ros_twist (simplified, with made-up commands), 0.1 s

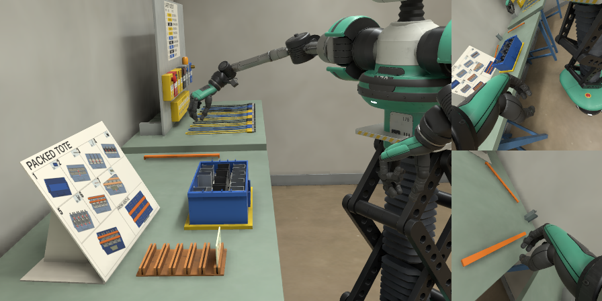R 263 -808 160, 13 -18 -98, 99 0 13, 12, tips 15 34 124, 23 60 126, 6 60 125, -10 40 66, -21 39 60. L 333 279 170, -2 -3 -100, -9 100 -3, 23, tips 15 -28 124, 24 -66 125, 6 -66 125, -10 -40 66, -21 -39 59. Base. Camera 1082 900 507, -47 -85 -25, -87 49 -4

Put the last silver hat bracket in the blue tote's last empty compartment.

right_twist: {linear: {x: 0.000, y: 0.000, z: 0.000}, angular: {x: 0.00, y: 0.00, z: 0.00}}
right_gripper: {position: 0.012}
right_thumb: {thumb_x: 0.000, thumb_y: 0.000, thumb_z: 0.000}
right_index: {index_x: 0.000, index_y: 0.000, index_z: 0.000}
right_middle: {middle_x: 0.000, middle_y: 0.000, middle_z: 0.000}
right_ring: {ring_x: 0.000, ring_y: 0.000, ring_z: 0.000}
right_little: {little_x: 0.000, little_y: 0.000, little_z: 0.000}
left_twist: {linear: {x: 0.000, y: 0.000, z: 0.000}, angular: {x: 0.00, y: 0.00, z: 0.00}}
left_gripper: {position: 0.023}
left_thumb: {thumb_x: 0.000, thumb_y: 0.000, thumb_z: 0.000}
left_index: {index_x: 0.000, index_y: 0.000, index_z: 0.000}
left_middle: {middle_x: 0.000, middle_y: 0.000, middle_z: 0.000}
left_ring: {ring_x: 0.000, ring_y: 0.000, ring_z: 0.000}
left_little: {little_x: 0.000, little_y: 0.000, little_z: 0.000}
cmd_vel: {linear: {x: -0.030, y: -0.224}, angular: {z: 0.40}}
